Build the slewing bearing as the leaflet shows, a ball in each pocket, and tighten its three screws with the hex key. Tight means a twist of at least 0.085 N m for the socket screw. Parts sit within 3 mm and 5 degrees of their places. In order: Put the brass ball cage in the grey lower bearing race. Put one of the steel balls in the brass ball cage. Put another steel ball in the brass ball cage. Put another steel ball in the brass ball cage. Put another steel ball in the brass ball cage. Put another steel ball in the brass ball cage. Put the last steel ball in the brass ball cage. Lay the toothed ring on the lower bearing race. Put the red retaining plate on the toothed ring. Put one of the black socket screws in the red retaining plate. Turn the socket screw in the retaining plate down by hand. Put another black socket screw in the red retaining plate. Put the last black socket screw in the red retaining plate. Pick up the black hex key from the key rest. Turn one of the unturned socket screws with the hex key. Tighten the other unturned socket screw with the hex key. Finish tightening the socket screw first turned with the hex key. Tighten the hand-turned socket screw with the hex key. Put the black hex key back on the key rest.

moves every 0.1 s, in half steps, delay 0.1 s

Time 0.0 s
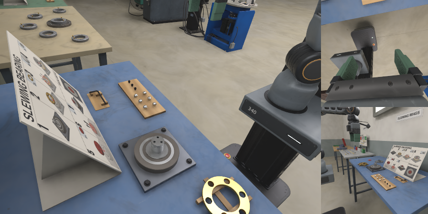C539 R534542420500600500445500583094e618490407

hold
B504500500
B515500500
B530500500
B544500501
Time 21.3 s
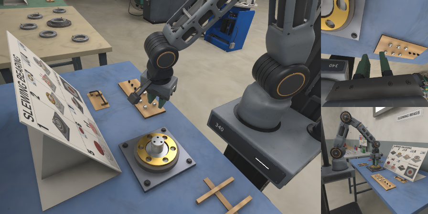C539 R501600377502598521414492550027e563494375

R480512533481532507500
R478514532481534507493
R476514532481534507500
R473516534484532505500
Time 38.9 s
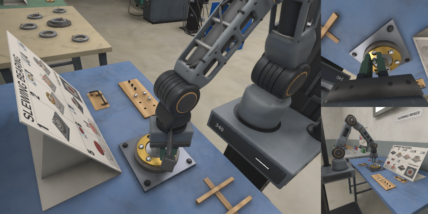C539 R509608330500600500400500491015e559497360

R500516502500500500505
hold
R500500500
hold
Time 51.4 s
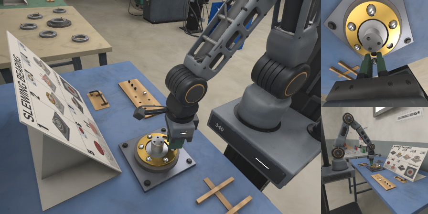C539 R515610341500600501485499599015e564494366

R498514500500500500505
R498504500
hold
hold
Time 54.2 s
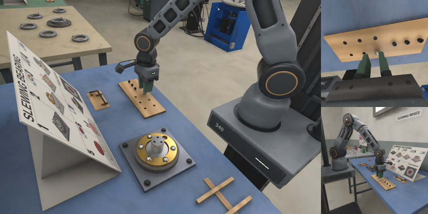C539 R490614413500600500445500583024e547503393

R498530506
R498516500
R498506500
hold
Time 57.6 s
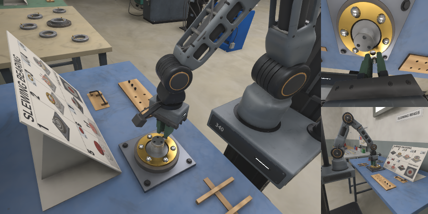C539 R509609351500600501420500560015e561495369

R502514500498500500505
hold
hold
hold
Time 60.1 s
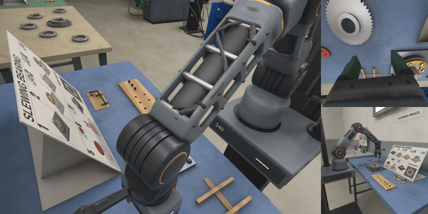C539 R498602288501600501438500578078e551511340

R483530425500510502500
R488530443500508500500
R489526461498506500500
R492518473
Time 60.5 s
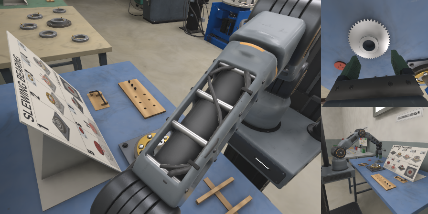C539 R494607272500600501443499582078e546524330

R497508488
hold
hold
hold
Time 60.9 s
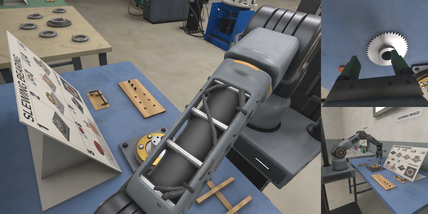C539 R494610269500600500444500583078e545528328

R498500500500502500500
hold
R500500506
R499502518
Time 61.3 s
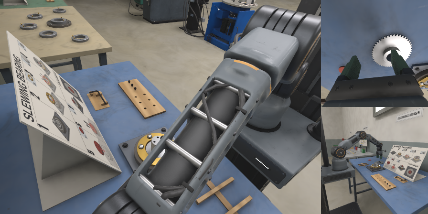C539 R493609269500600500445500584078e545528328

R498504534500500500503
R497510546
R497518546500500500496
R497526538
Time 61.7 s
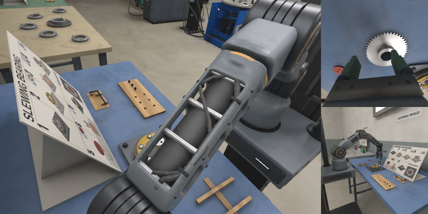C539 R493611275500600500445500584079e545524331

R498534524500498500491
R499536510
R498530502500500500489
R498522500
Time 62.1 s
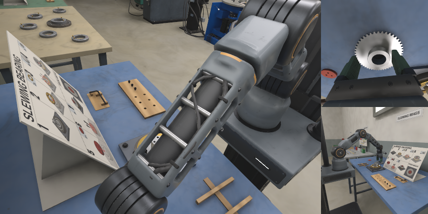C539 R492617280500600500444500583081e544524332

R498510500
hold
hold
R502502498500500500460
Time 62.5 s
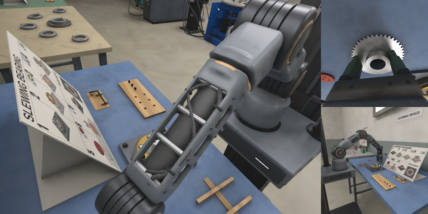C539 R492620281500600500445500583070e543526332

R502502498500500500460
R502500496500500500460
R502500498500500500490
R500500498500500500490
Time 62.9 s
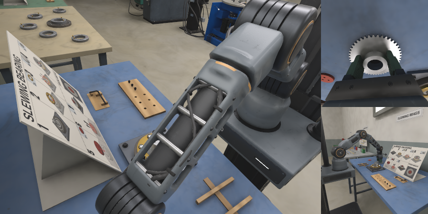C539 R492620280500600500445500583058e543526331

R500500498500500500490
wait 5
R502486500
R502468502
R504446504
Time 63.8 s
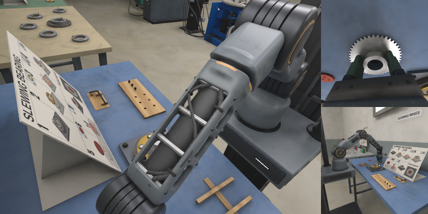C539 R492619280500600500445500583058e543525331

R505432510
R512422525
R517420543
R522432560
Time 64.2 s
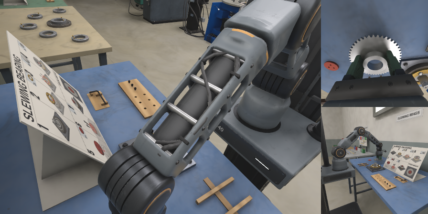C539 R494606284500600500445500583058e547518336

R521450566
R519468568
R517480567
R517490571
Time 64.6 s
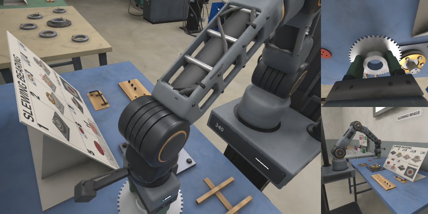C539 R498598297500600500445500583058e553507345

R515494575
R512494581
R510492585
R506494585
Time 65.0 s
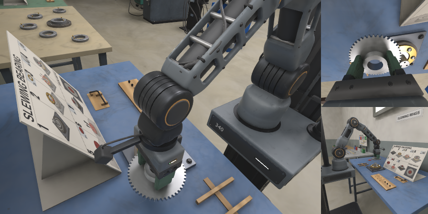C539 R501597313500600500445500583058e557500354

R502494582
R504496579
R505496573
R504502560
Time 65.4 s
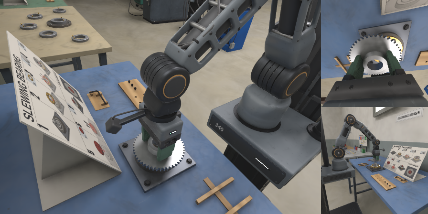C539 R502597330500600500445500583058e561496362

R501506546
R500510530
R501508518
R501504508
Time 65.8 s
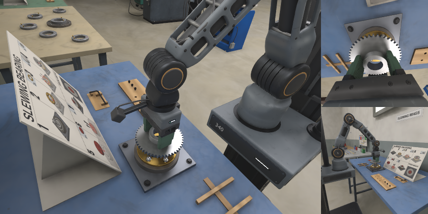C539 R502600339500600500445500583058e562495366

hold
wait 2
R498496500
R496500500
R496504500
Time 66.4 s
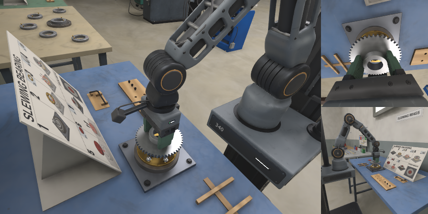C539 R502601340500600500445500583058e561496366

R498506500
R500504500
R500504500
R502504502
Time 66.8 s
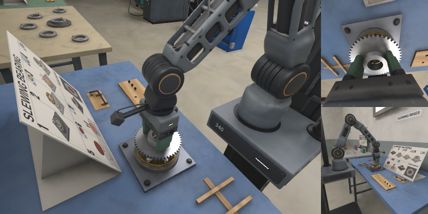C539 R501603339500600500445500583058e559496365

R500506502
R500504502
R500506502
R500504502
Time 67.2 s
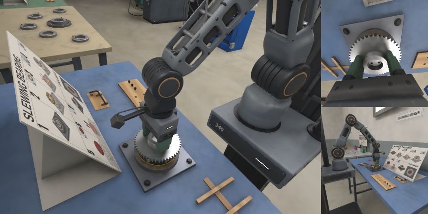C539 R501605339500600500445500583058e558497365

R500506502
R500506502
R500506502
R502504500
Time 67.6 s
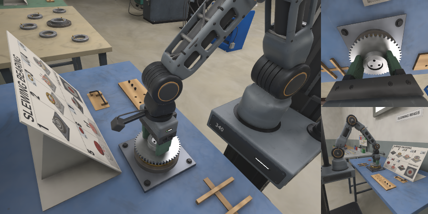C539 R501608339500600500445500583058e557498364

R502506500
R500506500
R500494500
hold
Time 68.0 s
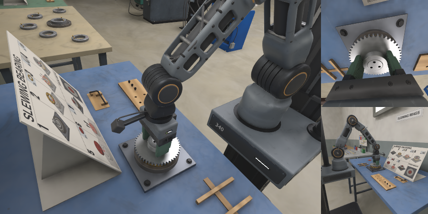C539 R501609339500600500445500583058e556498363

hold
hold
hold
hold
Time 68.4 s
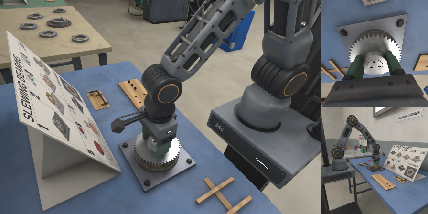C539 R501609339500600500445500583058e556498364

hold
R500500500500500500514
R500500500500500500510
hold
hold
